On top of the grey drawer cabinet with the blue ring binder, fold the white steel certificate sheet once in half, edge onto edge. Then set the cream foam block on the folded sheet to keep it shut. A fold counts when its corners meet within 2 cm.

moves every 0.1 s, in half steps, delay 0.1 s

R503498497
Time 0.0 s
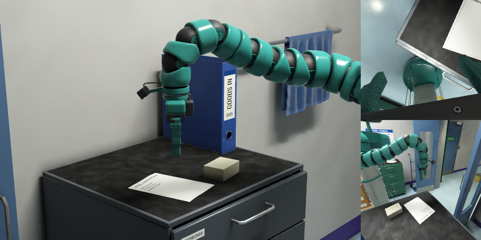C515 R490620620500600500499500600110e538562645

R503492497
R501482498e499484502
R501468498e496468500
R502454496e497456501
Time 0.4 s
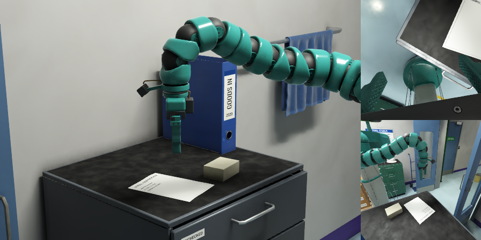C515 R490617620500600500499500600110e538561645

R503444497e497448501
R503442497e497448501
R501448498e497452501
R501454498e496454500
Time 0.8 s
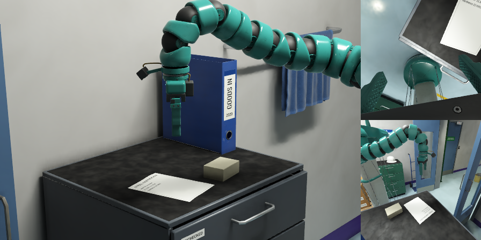C515 R490605620500600500498500600110e538548645

R503454499e497454501
R503454497e497454501
R503454497e497454501
R503460497e497458501
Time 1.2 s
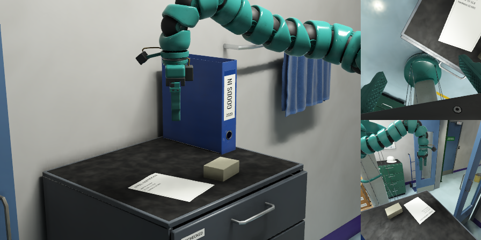C515 R490595620500600500498500600110e538538645

R503474499
hold
hold
hold
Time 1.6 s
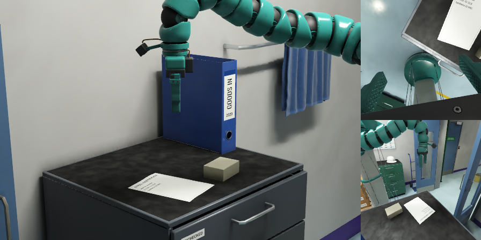C515 R490592620500600500499500600110e538535645

hold
R486486478498488510500
R468474459494476519500
R462470452495472522500
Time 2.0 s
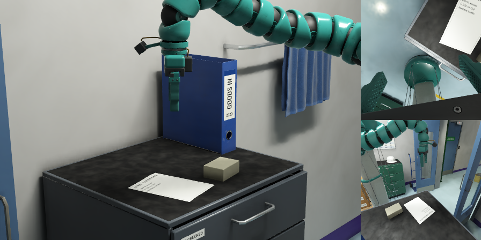C515 R486590616494600497490502599110e538535643

R463470457495472522500
R462470463495472526500
R461468469495472526500
R461468476497474527500
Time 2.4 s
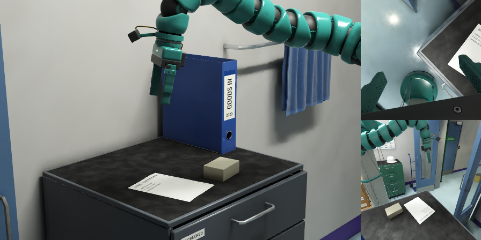C515 R478583608478597491469502595110e538533641

R460466477498476530500
R460464482498478530500
R460460482498478530500
R460464486499478530500
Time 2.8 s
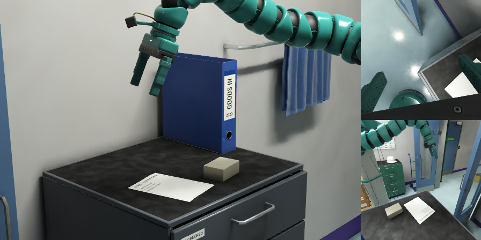C515 R468576605461590484453496588110e539534642

R462470487500478533500
R466484498502484529500e495604443
R472494509504488526500e499594438
R475502522505490527500e505582445
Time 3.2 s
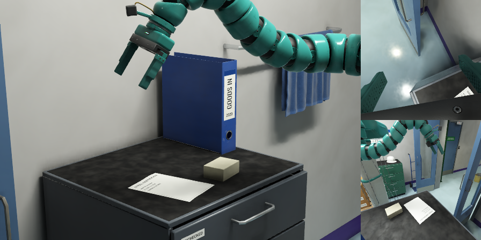C515 R461571604445581478444484581110e539550634

R479512541513494525500e513572447
R484516559517496525500e517566448
R499538570521498521500e519572438
R513562578525502513500e517580433
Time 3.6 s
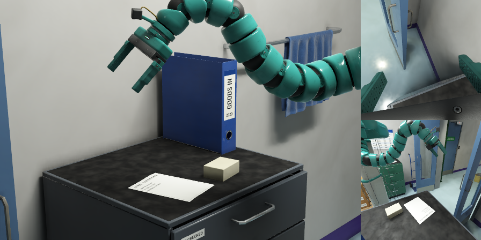C515 R457575616433572483445466576110e542565622

R524578577524506506500e514582445
R533580572523506504500
R541580569522506499500
R550580564523506493500e527552475
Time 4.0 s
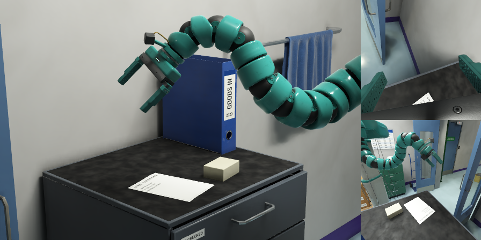C515 R463592632430571496448452571110e546580614

R557576559524506491500
R566578554524504487500
R568572553522504486500
R571572552521504483500
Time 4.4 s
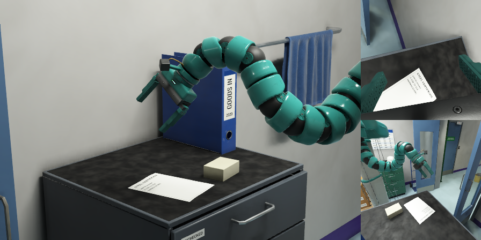C515 R474606643434575509447446565110e551588611

R575570554521504483500
R578566551522502481500e541508468
R584564547520502480500e544494461
R594562545521502479500e543506469
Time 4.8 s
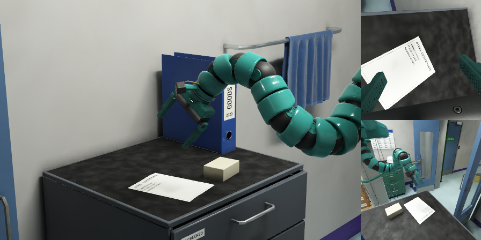C515 R491622656445580522440443557110e560596606

R596558546521502479500e536522483
R590554539519502478500e532530488
R561534525511502485500
hold
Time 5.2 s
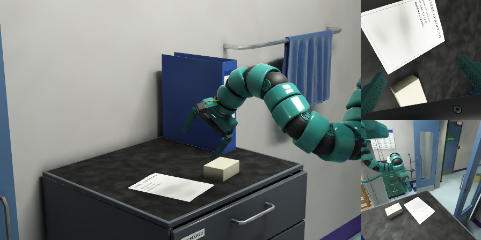C515 R507632664455583532434445551110e566600603

R505502498
hold
hold
hold
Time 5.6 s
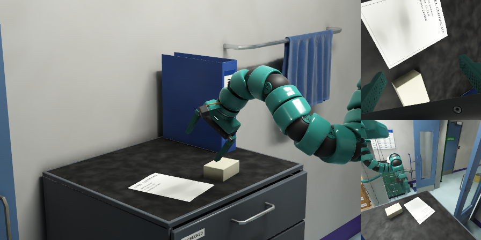C515 R508633665456584533433445551110e567601603

R503498497
R504498495
R504498495
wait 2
R463516503506500505460
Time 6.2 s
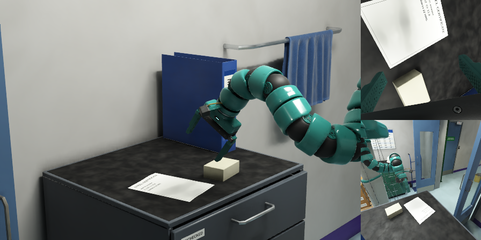C515 R509633664456584533433445551110e567601603

R426536508511500514460e493550525
R410546510512500517460e492560532
R409546511512500517460e489550530
R416550510510500516479
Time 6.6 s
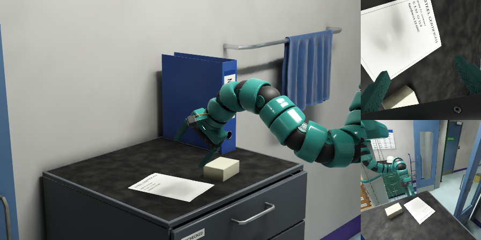C515 R493641666450578539438437546076e565612608

R426556508509498515500
R454550505506498511500
R481540502
R497534501
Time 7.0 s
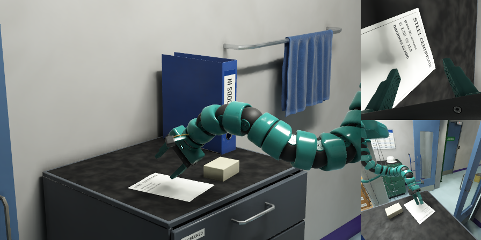C515 R480651668445571543443430543066e563618613

R502528501
R502516501
hold
R500508500500500500500
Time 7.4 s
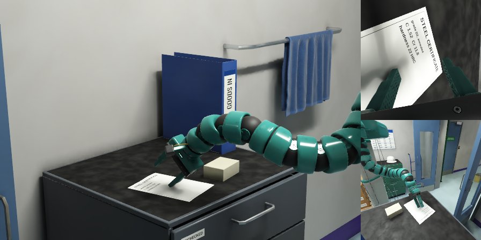C515 R480656669443571543444429543065e564622615

hold
R506508496
R528506482500506500500
R551506464500514500500
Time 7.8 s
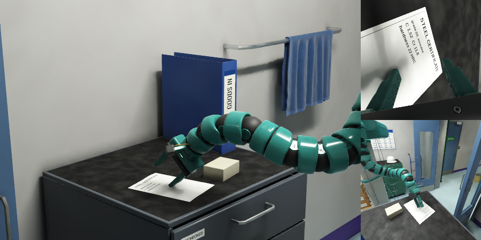C515 R481656668443570543444429543064e564622614

R565506453501518498500e544504437
R568504452501518498500e546500437
R567504454499518497500
R567504454499518497500
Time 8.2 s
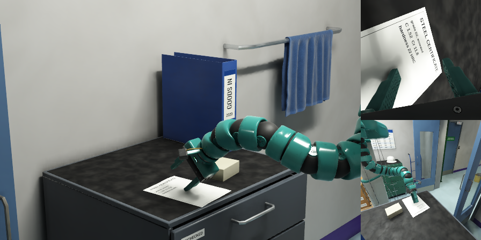C515 R494656660449570550450429549065e573622603

R566504451500518500500
R563502454500516500500
R547502464499510497500
R530502478
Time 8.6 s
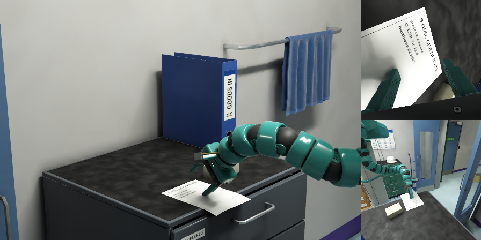C515 R507656650455570555456429555065e585623591

R516494490
R511484490502502501500
R528476471511498509500
R550476448519494515500
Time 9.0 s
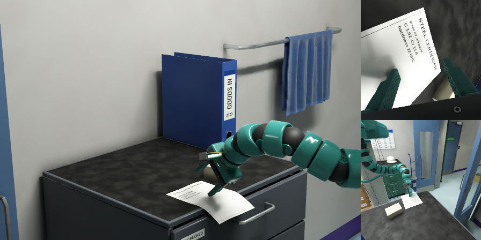C515 R511653647453568557458426553066e590624588

R562482436525492518500e615532464
R560486440526492521500
R557496442525494522500
R554504443525494522500
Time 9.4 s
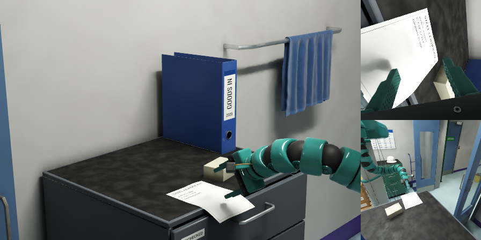C515 R523651634441550564467413537066e614632584

R553514447525492522500
R548522452523494522500
R543538454522494523500
R538548460521494521500
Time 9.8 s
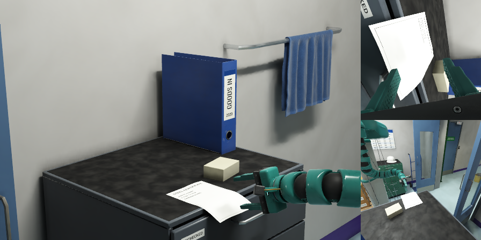C515 R534656624431527568481404519066e631647593

R523534479514498513500
R506510492
hold
hold
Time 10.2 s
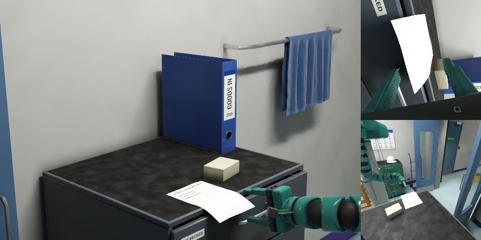C515 R536660621429519568487402513066e633652597

R501500498500500500500
hold
R497510503506500505500
R485526513515500516500
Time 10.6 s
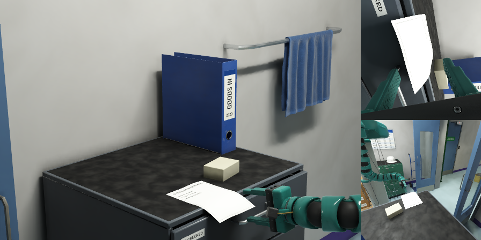C515 R536661622429517569488401511066e633653598

R472528527520500520500
R461516537515500516500
R459504541507500508500
R460500539505498504500
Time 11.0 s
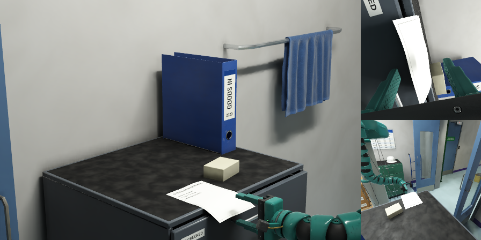C515 R528665629429501570499400501066e625660607

R472500529
R488498512
hold
hold
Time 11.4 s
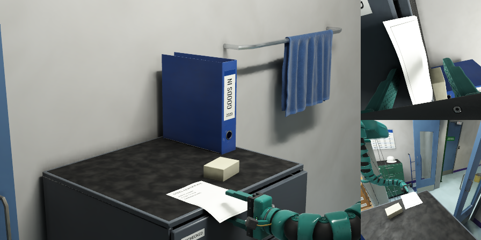C515 R524665633428500569500400500066e622661610

R501500498500500500460
R501500498500500500460
R503498499500502500460
R503498499
hold
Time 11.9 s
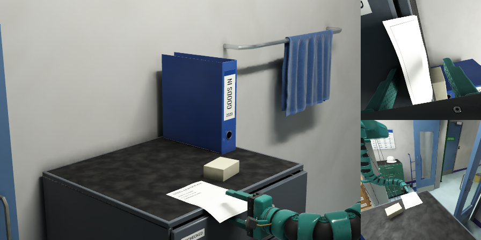C515 R524665633428500570500400500051e622660609

R501500498500500500460
R502498496500498500471
R502498496
hold
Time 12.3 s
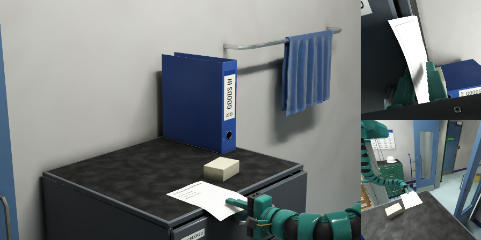C515 R524665633428500569500400500002e622660610

hold
R501488498496502494500
R502468496485500484500e512468464
R504452495479500479500
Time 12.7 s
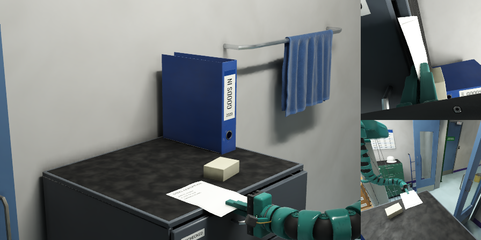C515 R524663633428508569494400505002e623658606

R503444497478500477500
R502444496478500477500
R499442497478500477500
R498444499476500476500
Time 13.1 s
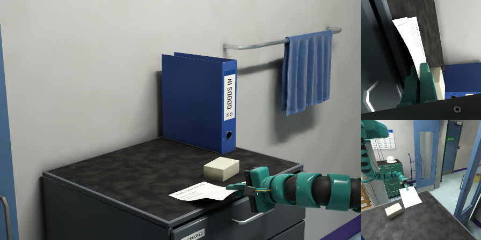C515 R525651633432532566477405522002e623643593

R497444501476500476500e461408436
R497444503478500477500e449408444
R494442504478500477500e436410453
R493442506478500475500e421412462
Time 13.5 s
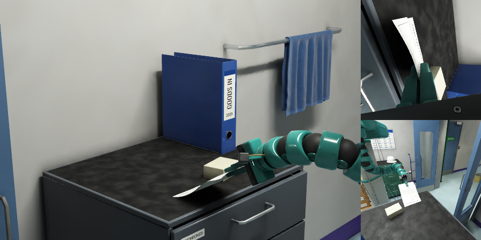C515 R524639634440555558461416538002e612623581

R492436507477500474500
R488438508476500476500
R485444513476500476500
R479456521477502474500e385414511
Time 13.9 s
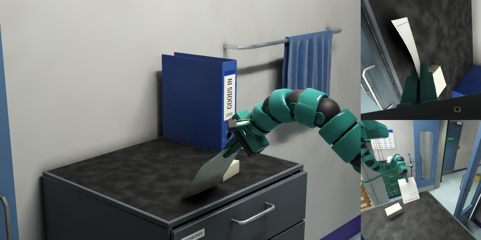C515 R522628635449572548448430550002e598609577

R472466529477502474500
R465474534476500476500
R462480540474498475500
R471488535480498480500
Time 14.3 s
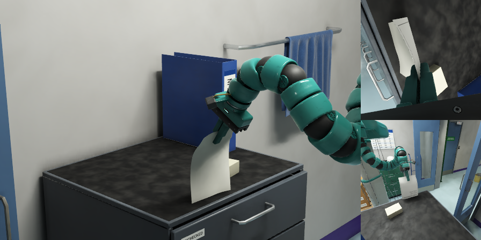C515 R513621643467589533436454561002e567591587

R487494518489500491500
Re498484504
Re508488493
hold
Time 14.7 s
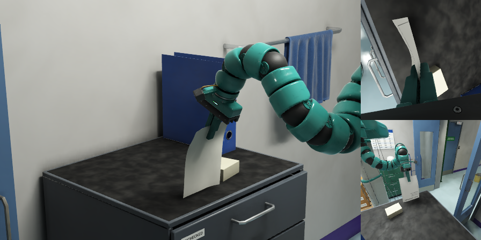C515 R512620645470591528434459563002e562589592

Re505492494
hold
hold
hold
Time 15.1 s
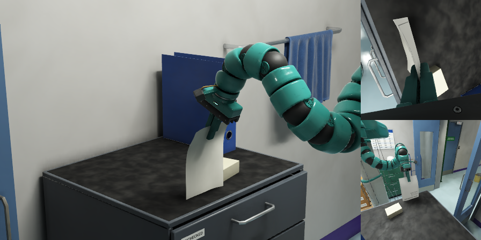C515 R512620645471591528434459563002e563588592

R484510515
R465522533502500501500
R459528543506500507500
R459526543513500515500
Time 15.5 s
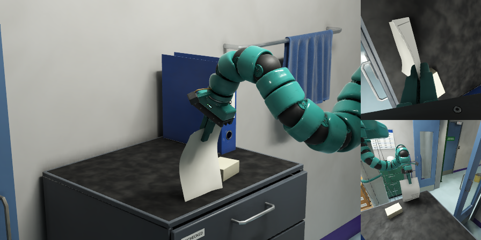C515 R506624650471591529434458563002e560590596

R465528533519500522500
R473528525523500526500
R481528518527500528500e548572487
R485532513529500528500
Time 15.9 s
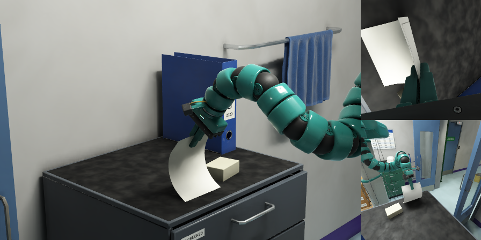C515 R499631658456579543443438555002e566603597

R489532510529500528500
R494532508527500528500
R496532505527500528500
R497532503527500528500
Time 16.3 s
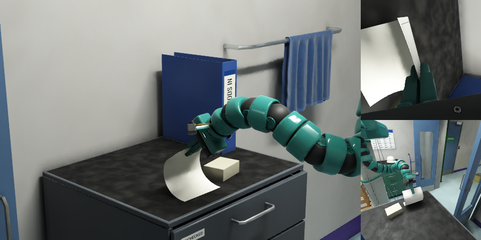C515 R496638660443559557458419541002e578618595

R499534502527498528500
R500530500527498528500
R503530497527500528500
R503530493527498528500
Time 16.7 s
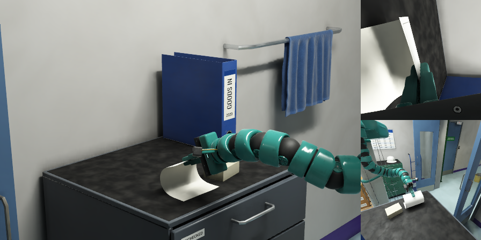C515 R496645661433535566475406524002e589635598

R503534493525498527500
R504532495523498526500
R503516497514498517500
R503502499506500507500
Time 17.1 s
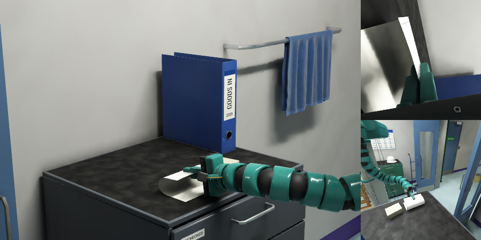C515 R496651660428512569491401508002e597650609

hold
R503498497
hold
R503498499
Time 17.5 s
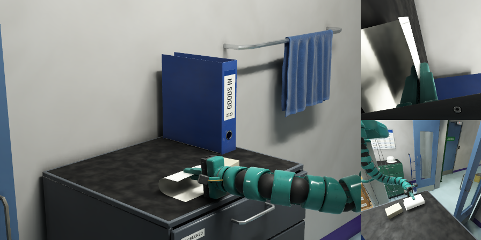C515 R496651660429512569491401508002e597650609

hold
R503496499
hold
R503498499
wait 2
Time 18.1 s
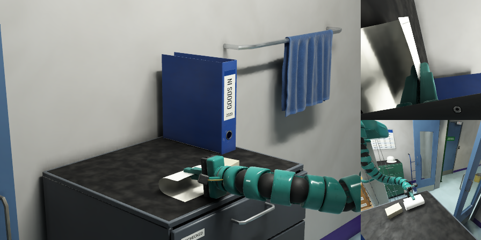C515 R496651661429512569491401508002e597650609

R502510496488500488516
R504522495478500477523
R504520495475500473500e471436447
R504512495474500475530e465430456
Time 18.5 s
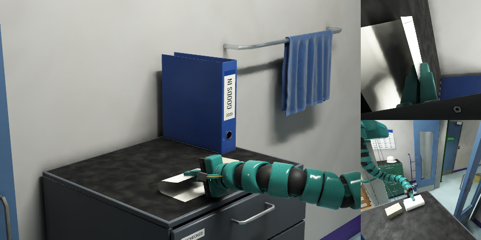C515 R497654660431527567480404519002e595646604

R504506495472500474500e461430469
R507506494473500472513
R508506493474500471500
R509504491474500471506
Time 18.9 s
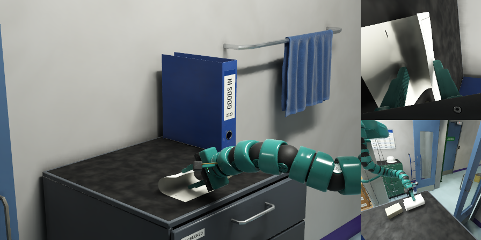C515 R497656659439553559462415537038e588632597

R509504491473500472500
R509500491473500472500
R510500492471500472500e446466528
R510500492471500472507e443474538
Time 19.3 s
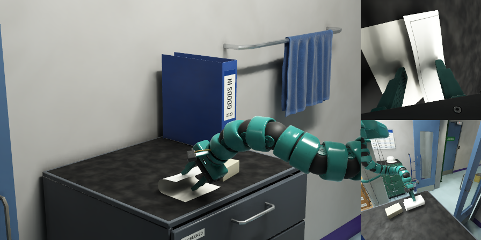C515 R499657658452574546446433552044e578621598

R507498494473500472500
R507498494474500471500
R507500494474500471500
R509502495475502473500
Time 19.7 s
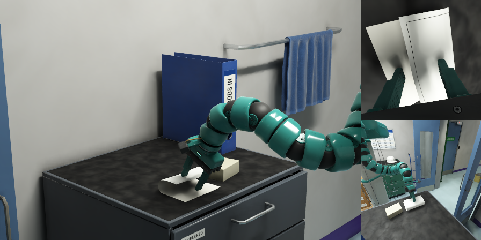C515 R500657657469590530435457562051e566615606

R506502496483502484500
hold
hold
hold
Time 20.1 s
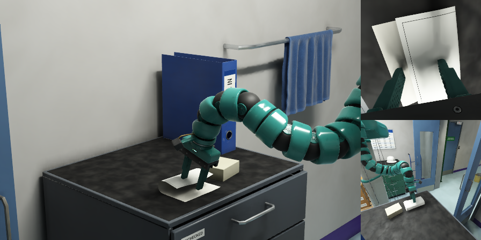C515 R500658656478595521431470566051e559611613

hold
hold
R511500490493500492500e491486505
R520500480486500487500e489476510
R521500479485500484500
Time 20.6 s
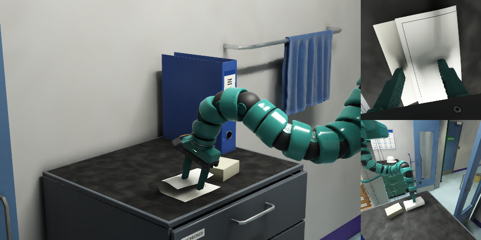C515 R501658656480596519431473567051e558610614

R520502480485500484500
R519506482484502482500
R514508484483502484500
R508504493490500489500
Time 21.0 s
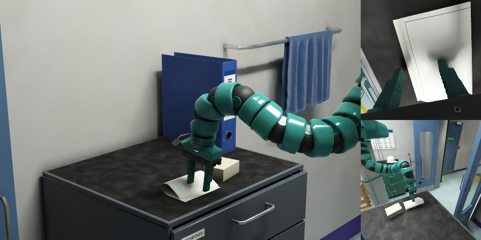C515 R505660651494600506429491570051e554606619

R506500496495500496500
R503498497
hold
hold
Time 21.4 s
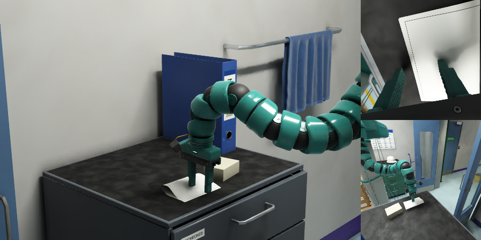C515 R506660651497600503429496570051e554606621

hold
R497498503498500499488
R493496506498500499476
R491496509498502499500
